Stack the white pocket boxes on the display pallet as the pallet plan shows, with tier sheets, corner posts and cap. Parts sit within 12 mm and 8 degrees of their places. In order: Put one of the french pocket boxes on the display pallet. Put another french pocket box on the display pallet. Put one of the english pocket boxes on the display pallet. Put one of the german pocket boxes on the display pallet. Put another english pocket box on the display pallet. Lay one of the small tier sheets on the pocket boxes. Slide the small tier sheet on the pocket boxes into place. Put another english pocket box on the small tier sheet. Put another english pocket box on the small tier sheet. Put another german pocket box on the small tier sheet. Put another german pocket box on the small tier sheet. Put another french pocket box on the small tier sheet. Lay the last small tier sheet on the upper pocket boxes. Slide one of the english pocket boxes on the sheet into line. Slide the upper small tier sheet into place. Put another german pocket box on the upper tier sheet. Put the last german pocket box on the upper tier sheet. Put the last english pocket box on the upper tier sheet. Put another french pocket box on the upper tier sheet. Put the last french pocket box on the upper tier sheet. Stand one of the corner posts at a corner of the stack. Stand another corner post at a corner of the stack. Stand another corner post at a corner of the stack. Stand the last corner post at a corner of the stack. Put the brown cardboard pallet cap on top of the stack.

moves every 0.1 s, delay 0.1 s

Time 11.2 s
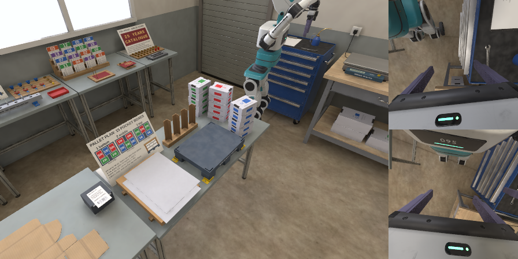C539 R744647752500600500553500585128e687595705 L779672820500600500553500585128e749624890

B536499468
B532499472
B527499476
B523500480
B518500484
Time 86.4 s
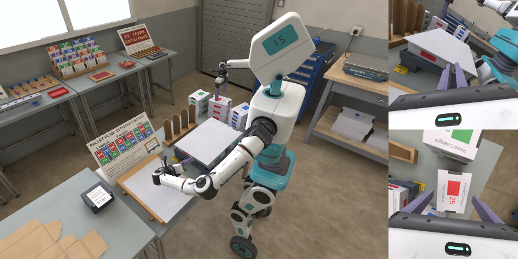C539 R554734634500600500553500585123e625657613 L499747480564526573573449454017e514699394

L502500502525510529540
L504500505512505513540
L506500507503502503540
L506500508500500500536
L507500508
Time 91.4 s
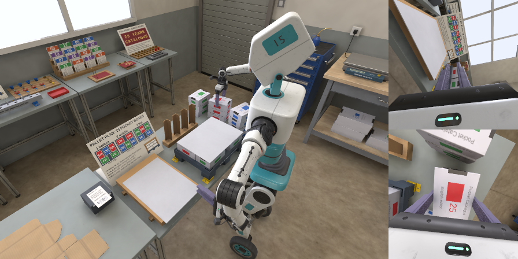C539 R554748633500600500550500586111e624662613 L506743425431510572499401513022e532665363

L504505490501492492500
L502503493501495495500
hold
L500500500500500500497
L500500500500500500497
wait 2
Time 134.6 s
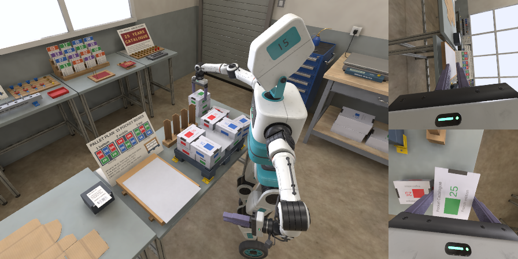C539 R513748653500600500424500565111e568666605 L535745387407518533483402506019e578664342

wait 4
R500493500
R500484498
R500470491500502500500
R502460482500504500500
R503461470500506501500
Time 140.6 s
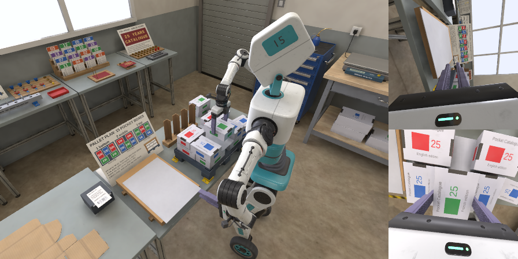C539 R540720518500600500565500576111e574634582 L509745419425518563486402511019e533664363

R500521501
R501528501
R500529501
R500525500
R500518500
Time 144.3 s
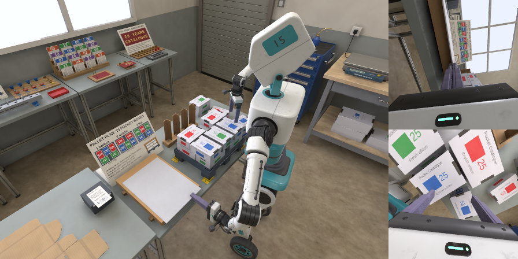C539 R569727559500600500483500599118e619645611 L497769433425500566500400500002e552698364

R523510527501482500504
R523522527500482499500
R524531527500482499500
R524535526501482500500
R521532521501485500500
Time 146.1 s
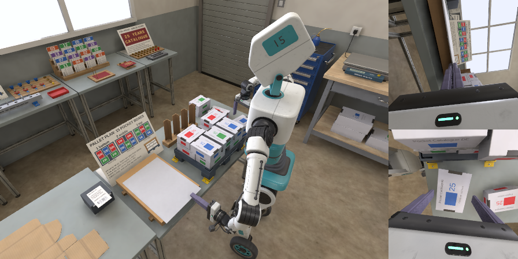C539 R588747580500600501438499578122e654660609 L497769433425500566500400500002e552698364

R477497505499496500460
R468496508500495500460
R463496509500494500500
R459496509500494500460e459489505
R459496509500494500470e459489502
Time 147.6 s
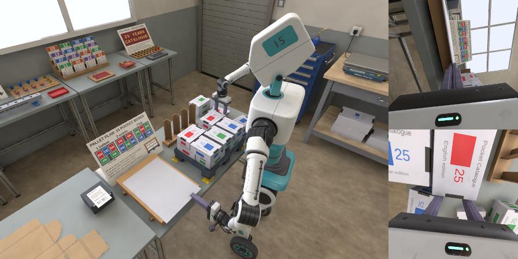C539 R549744581501600500425501566060e613653611 L497769433425500566500400500002e552698364

R492500491
R492500491
hold
R498500498
hold
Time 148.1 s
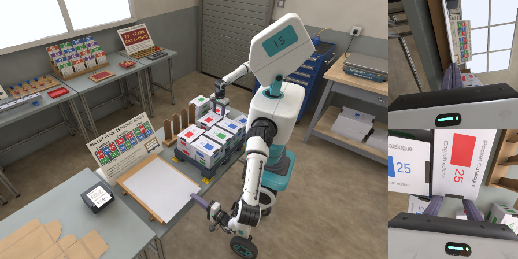C539 R545744577501600500425501566060e608653610 L497769433425500566500400500002e552698364

hold
R506500507 L500488500
R514500515e519498505 L500474500
R523501520e530498507 L499459500
R529502520500501500521e536502507 L499451500
R537503512500503500500e540503505 L500447501
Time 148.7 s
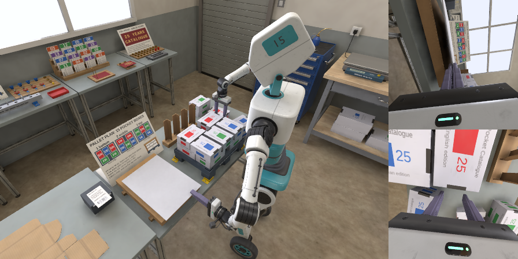C539 R550744582500600500425500566060e616653612 L497759432424501566499400501002e547688361

R543504502500505500539 L500445501
R545504494500507500500 L503447500501503502500
R545504491500507499521 L507451501501506502500
R543505491500506499500 L513464506501511502500
R540505492500506499508 L518477511502516501500
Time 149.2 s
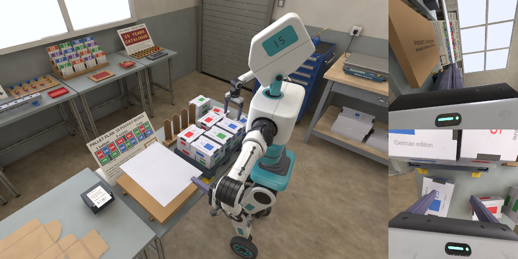C539 R573746583499600500431500573115e639657612 L499731433427502569499400501002e529660365

R531504493500505499500 L518489514502519501500
R521503495500503499500 L516497517501519501500
R511501498 L514500519500518501500
R504500499 L513499518500518500500
R500500500500500500500 L512499518500518500500
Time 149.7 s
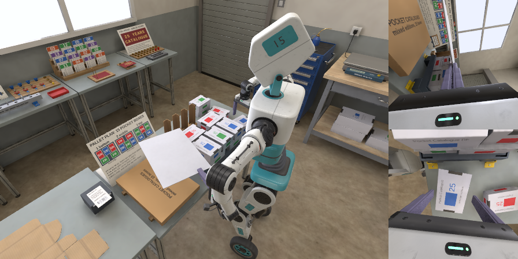C539 R588748580500600500437500578123e654661609 L508725441454500589500400500002e523652370

L510500517500518500500
L507500516500518500500
L505500516500518500500
L504500516500518501500
L504500516501518500500
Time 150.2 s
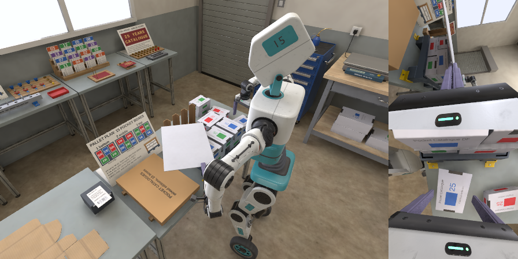C539 R588748580500600500437500578123e654661609 L513725450485501599499400501002e522650371

L503500515501517500500
L503500515501517500500
L501500515500514500500e517527483
L500499513500510500500e535543476
L498500512500508501500e542556479
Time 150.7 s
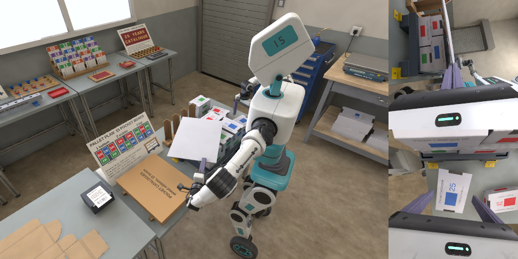C539 R588748580500600500437500578123e654661609 L515725459522500598499400500002e526659367

L497502514500508501500
L496502519500510500500
L496502522501513499500e501554518
L496501523501515500500e492553527
L495501525500516500500
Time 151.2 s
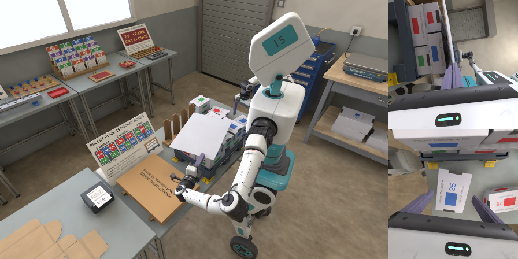C539 R588748580500600500437500578123e654660609 L514725467539500592500400500002e537689366

L495501525500515500500
L496502521500514501500
L497505514500510501500
L498508509500505500500
L499511505
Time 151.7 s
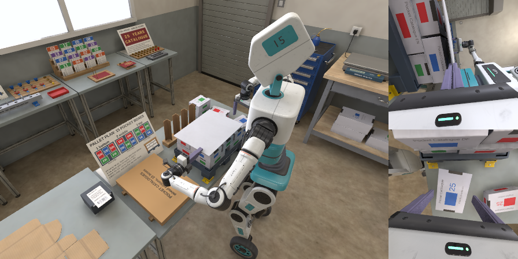C539 R588748580500600500437500578123e654661609 L511727479565501576500400501002e526706385

L499514501
L500512500
hold
hold
hold
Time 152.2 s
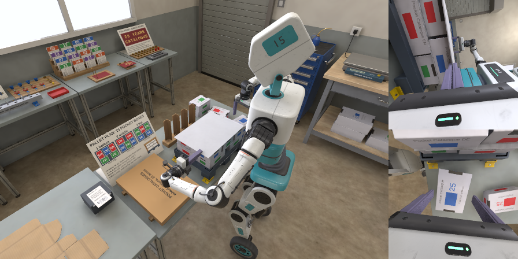C539 R588748580500600500437500578123e654661609 L511732481566500575500400500002e525709389

hold
hold
R501501500
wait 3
L500501500500500500512
hold
hold
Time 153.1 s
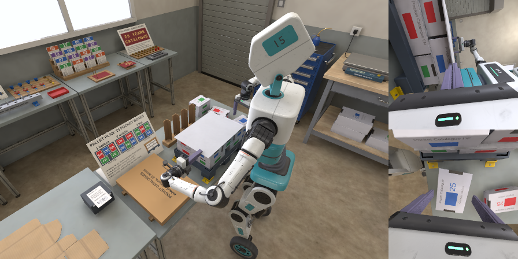C539 R588748580500600500437500578123e654661609 L511732481566500575500400500002e525709389

hold
L496500496
L490500490
L485499490497500502500
L484499497493500506500
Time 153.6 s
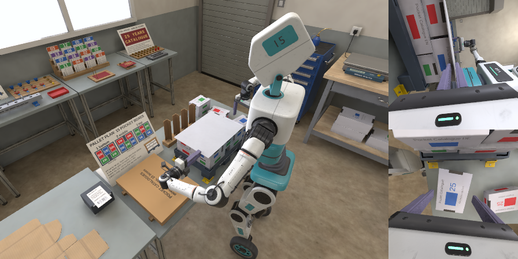C539 R588748580500600500437500578123e654661609 L508732478566500575500400500014e525708389

R500500501 L484500503490500509500
L484500505490500509500
L486499505491500508500
L490499504493500506500
L494500503503503512540
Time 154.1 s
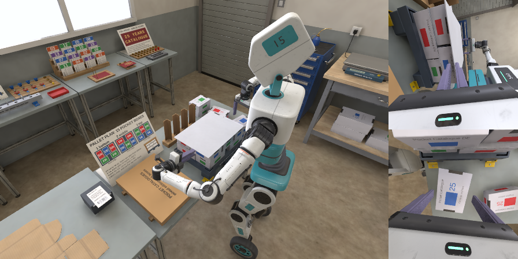C539 R588748580500600500437500578123e655661609 L500732480564522573515403517014e519703390

L497500502519508525500
L499500500529511535540
L501500500532513537540
L501500500533514537540
L500501500533514537540
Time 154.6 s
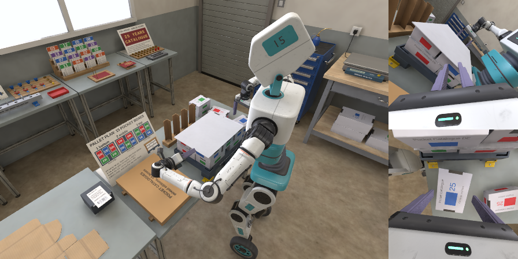C539 R588748580500600500437500578123e655661609 L499732480564526573562427472042e519704391

L500500500533513538540
L500500500533513538540
L502500502525511529536
L504500505512505513500
L506500507503501503500
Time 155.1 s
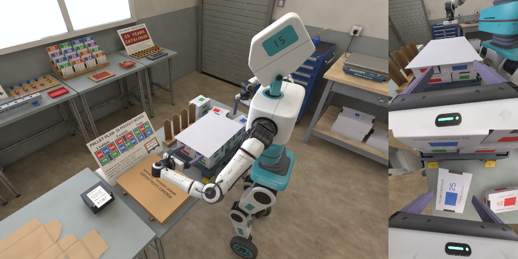C539 R588748580500600500437500578123e655661609 L500732481564526573575499434128e522709394

L507499508
L507500508
L506500508
L507500507
L507500508
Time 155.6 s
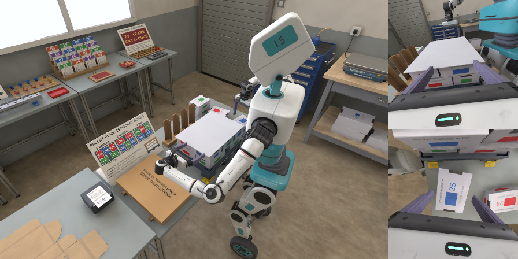C539 R588748580500600500437500578123e655661609 L503732485563526573575500434128e523711395

L505500506
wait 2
L500500500
hold
R501504499500501500500 L498497495500500500495
R502513498 L494491485
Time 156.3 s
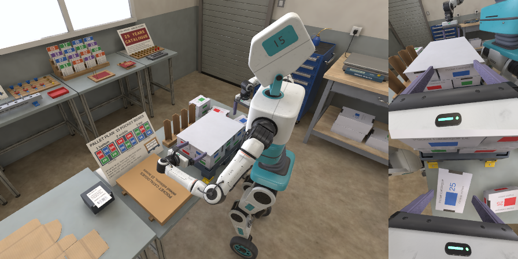C539 R588748580500600500437500578123e655661609 L505732487564526573575500434128e524711395

R503520499500501500500 L493487476500499499488
R502524499 L493487471501496496500
R500524500 L496489472502493492492
R500521500 L498493477503490489500
R500514500500500500460 L500496481503488487496
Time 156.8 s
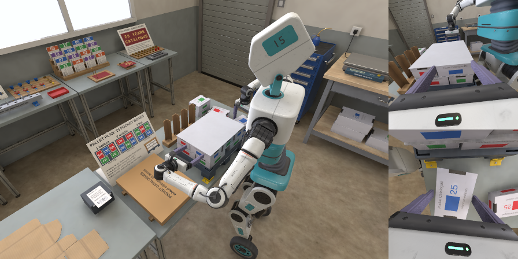C539 R589758579500600500438500578123e651662610 L502726475560521577579496439112e527707386

R500505500500500500460 L501497482504488487500
R500501500500500500460 L501497481504488487495
R500500500 L500498481503488487500
L500499481503488487496
R500500500500500500460 L501499481504487487500
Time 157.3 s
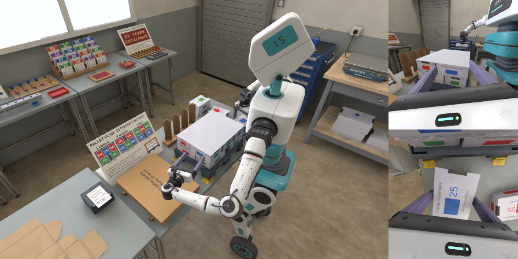C539 R589762579500600500438500578120e649663611 L502724465545505589588481456103e540704374

R500500500500500500490 L501499480504487487496
R500500500500500500490 L501500480504488487500
R500500500500500500490 L500501481504488487496
L500501481503488487500
L500501480503488487496
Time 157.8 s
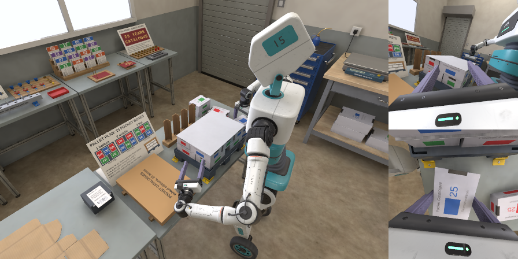C539 R589762579500600500438500578111e649663611 L502724453519489598588459478091e555702366

L500503480504488487500
L501504480504488488496
L500504480504487488500
L500505480504487487496
L500506480504488487500
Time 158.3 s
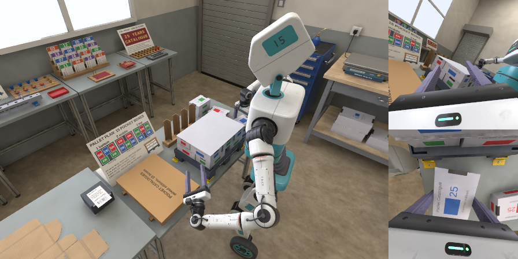C539 R589762579500600500438500578111e649663611 L502726443495483598580441494083e572701363

L501506480503488487496
L501506480503487487500
L501507479504487487496
L501508479504488488500
L501509479503488488495
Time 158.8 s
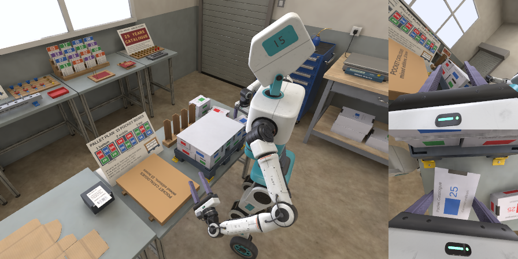C539 R589762579500600500438500579111e649663611 L502729432466481592563422507071e588698364

L501509479503487487500e531500512
Re503503499 L501508479504487487496e535507519
L501509479504487487500e534506520
L502509479503488487496e531504520
L502509478503488487500e529503521
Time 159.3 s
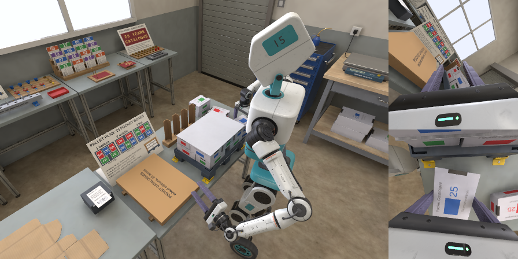C539 R589762579500600500438500579111e650664610 L503734419439488578536408514062e604698370

L502509478504487488496e527503522
L502510478504487488500e525502522
L502510478503488487496e523500521
L503510477503488487500e521499520
L503510478503487488496e519498519
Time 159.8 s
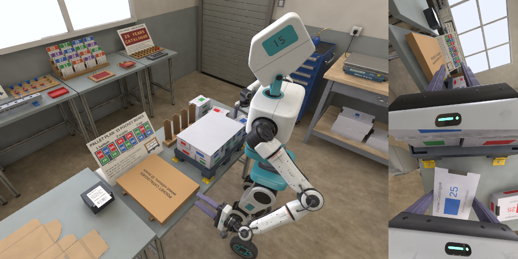C539 R589762579500600500438500578111e650664610 L504739406421501561509401514050e619699382

L503510479503487488500e516496516
L503508481503489489500e512495511
L502506485502492492500e508496507
L501504491501495495500e504498504
hold
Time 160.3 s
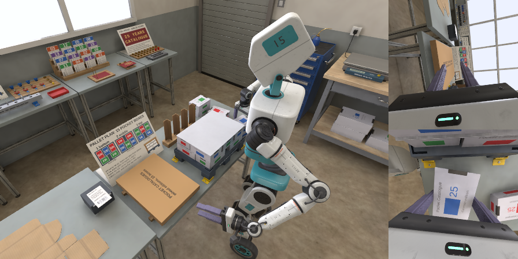C539 R589762579500600500438500578111e650664610 L505744396412515545487401509046e627697389

hold
hold
R500492500
R500483500
R499468500
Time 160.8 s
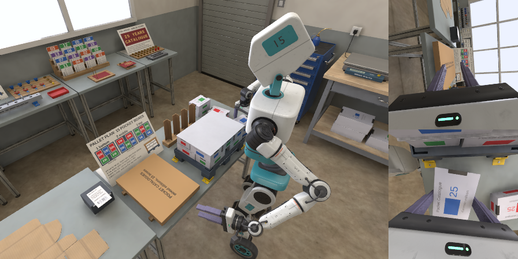C539 R589760580500600500438500579111e651664610 L505744395411518542484402508046e627697390

R500453499
R499445500
R499445499
R496447496
R491450492
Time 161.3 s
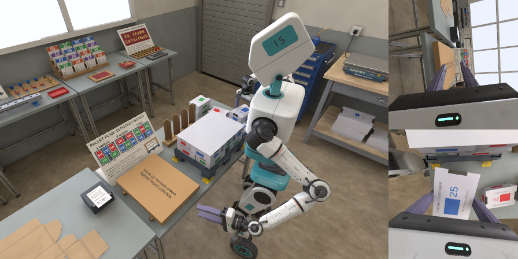C539 R589738579500600500438500578111e658661608 L506744395411518542484402508046e627697390

R481458482500499500500e469481509
R472469472500498500500e451475511
R466482465501497500500e439473509
R463492461500497501500e434476502
R463495460499497501500e435481496
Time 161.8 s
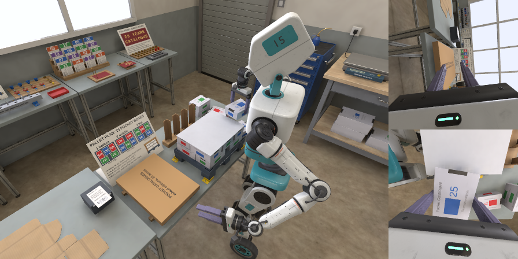C539 R575718566501600501435500576111e637651612 L505744395411518542484402508046e627697390

R464496459499497501500e435484489
R465496457500497501500e437485484
R466496456500497501500e440487478
R467495456499497501500e445489473
R467495456499497501500e450491471
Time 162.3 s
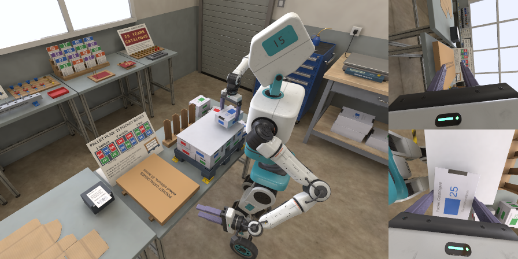C539 R556717543501600501431500573111e601641605 L505744395411518542484402508046e627697390

R468495455499497501500e453493467
R469496454499497501500e456496464
R470496454e461496462
R471495453499498501500
R473495453500497501500
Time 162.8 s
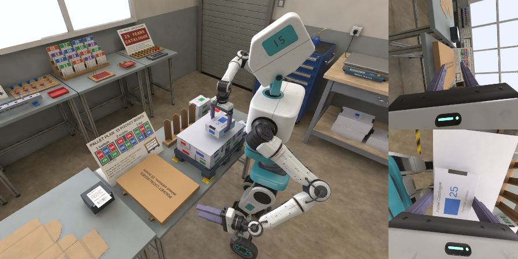C539 R540716518501600500428500569111e575638586 L505745395411518542484402508046e627696390

R474496453500497501500
R477501457499497501500
R481507465
R488514481499499501500
R495517495
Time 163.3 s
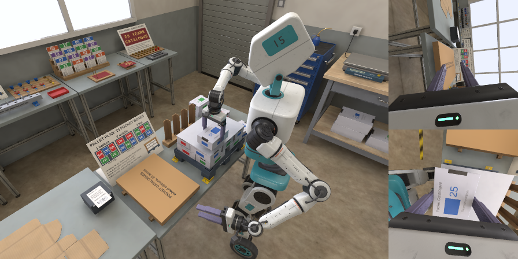C539 R528718495501600500425500566111e560640564 L505745395411518542484402508046e627697390

R499514501
R500510502
R499504500
hold
hold
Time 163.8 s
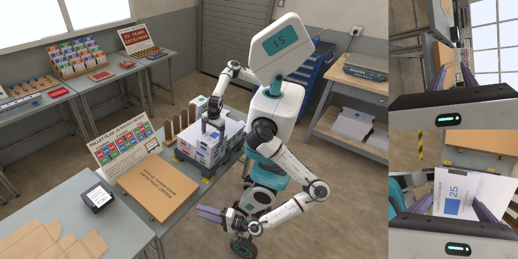C539 R527725495500600500425500566111e559644562 L505744395411518542484402508046e627697390

hold
R500500501500500500510
R500500501500500500504
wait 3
R501500500
R501495500
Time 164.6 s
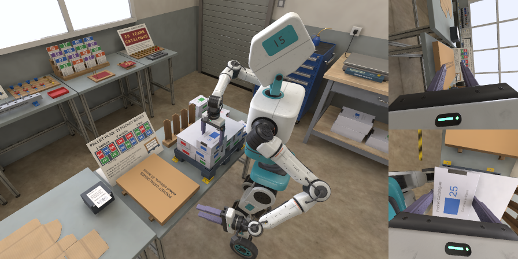C539 R527725495500600500425500566115e559644562 L506744395411518543484402508046e627697390

R500486500
R500479500
R500476499
R503476506
R508477518500501500500
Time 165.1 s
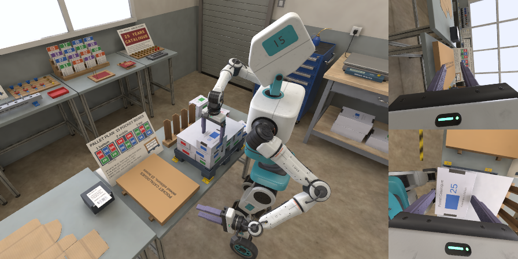C539 R528717495500600500425500566115e560640563 L506744395411518543484402508046e627697390

R515486531500502500500
R519498541500502500500
R522506545500503499503
R523509546501503499500e529502540
R525511546501503499500e532503538
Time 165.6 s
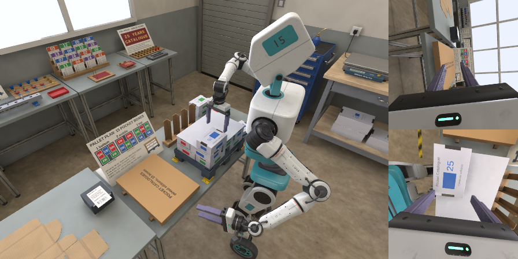C539 R536712513499600499427500568115e570637580 L506744395411517543484402508046e627697390

R526512544e535506537
R527514543500502500504e538509535
R528514543500503500500e541510532
R529513542501503499505
R530513541501503499500
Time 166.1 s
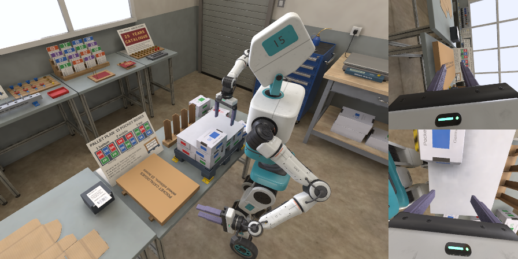C539 R550719537499600499430500572118e591641600 L506744395411518543484402508046e627696390

R531513540501503499500
R532513540501503499500
R532516538
R531520535500502500500
R529526531500503500503
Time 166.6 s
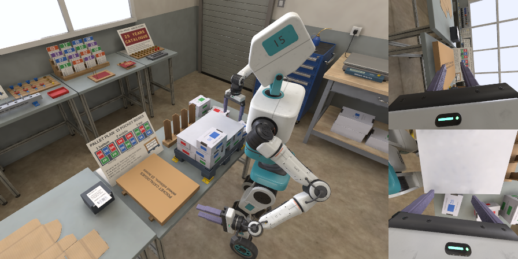C539 R568726559500600500434500575120e621650612 L506744395411517543484402508046e627697390

R527534528
R526538525501502499500
R526538524501502499500
R523539522501502500500
R519540518
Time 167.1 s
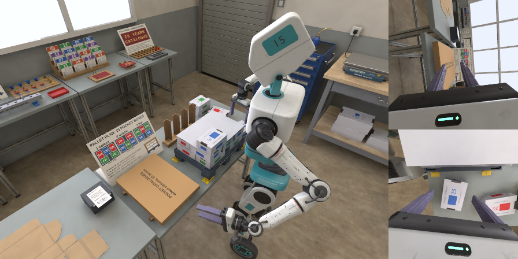C539 R583745574500600500437500578123e646660611 L505744395411518543484402508046e627696390

R513536512500501500500
R506529506
R501519502e493500503
R500508500
hold
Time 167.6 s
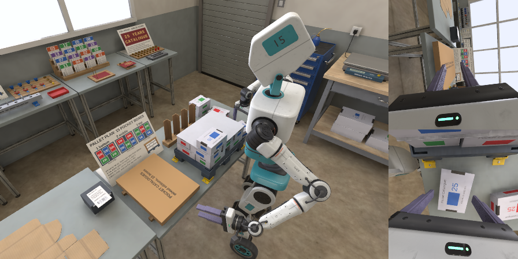C539 R589762580500600499438501579123e650664610 L506744395411518543484402508046e627697390

hold
hold
R499508502500501500500
R499517503
R499523502500501500500
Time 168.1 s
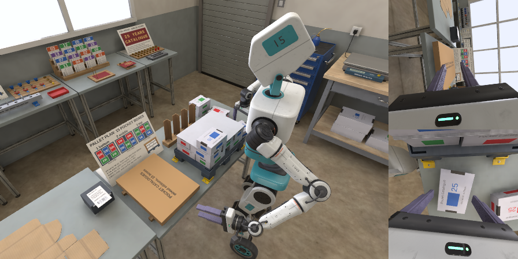C539 R589763580500600500438500579123e649664611 L506744395411518543484402508046e627697390

R500524501e490510501
R500521500
R500517500
R500509500
hold
